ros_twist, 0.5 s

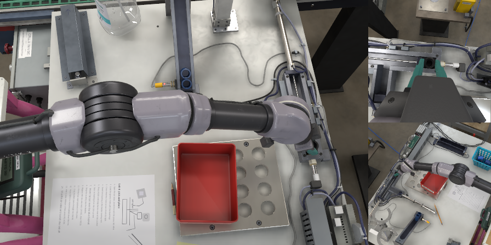R 1133 -49 52, 49 0 -87, 0 -100 0, 29. Camera 757 -337 1037, 4 36 -93, 100 -9 0

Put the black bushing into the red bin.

twist: {linear: {x: -0.075, y: -0.022, z: 0.134}, angular: {x: 0.00, y: 0.00, z: 0.00}}
gripper: {position: 0.019}
